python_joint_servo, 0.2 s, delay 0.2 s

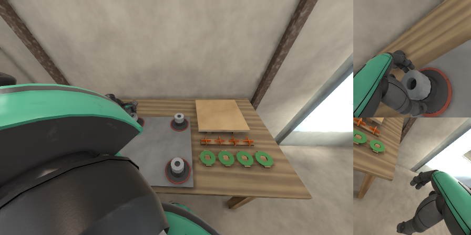R joints 27 107 -39 126 93 -32 3, 401 -337 217, 1 1 -100, 91 42 1, 84, tips 15 -3 124, 24 96 125, 6 96 125, -10 40 66, -22 39 59. L joints 71 114 -109 100 45 -24 71, 254 666 73, 0 0 -100, -68 -73 0, 77, tips 15 -1 124, 24 -93 126, 6 -92 125, -10 -40 63, -22 -40 57. Torso joints 310. Base. Head 45 42. Camera 86 59 591, 48 53 -70, 71 -71 -4
right.servo_j([0.477, 1.863, -0.682, 2.200, 1.619, -0.562, 0.052])
right.gripper.move(0.084)
right.move_thumb(0.015, -0.003, 0.124)
right.move_index(0.024, 0.096, 0.125)
right.move_middle(0.006, 0.096, 0.125)
right.move_ring(-0.010, 0.040, 0.066)
right.move_little(-0.022, 0.039, 0.059)
left.servo_j([1.240, 1.983, -1.901, 1.741, 0.790, -0.420, 1.231])
left.gripper.move(0.077)
left.move_thumb(0.015, -0.001, 0.124)
left.move_index(0.024, -0.093, 0.126)
left.move_middle(0.006, -0.092, 0.125)
left.move_ring(-0.010, -0.040, 0.063)
left.move_little(-0.022, -0.040, 0.057)
torso.move(0.310)
base.move(0.000, 0.000, 0.000)
head.move(0.787, 0.733)

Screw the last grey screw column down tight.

right.servo_j([0.477, 1.862, -0.681, 2.200, 1.619, -0.562, 0.052])
right.gripper.move(0.085)
right.move_middle(0.006, 0.097, 0.125)
right.move_ring(-0.010, 0.041, 0.065)
right.move_little(-0.021, 0.039, 0.059)
left.servo_j([1.313, 1.970, -1.930, 1.773, 0.710, -0.600, 1.444])
left.move_ring(-0.010, -0.040, 0.066)
left.move_little(-0.021, -0.039, 0.059)
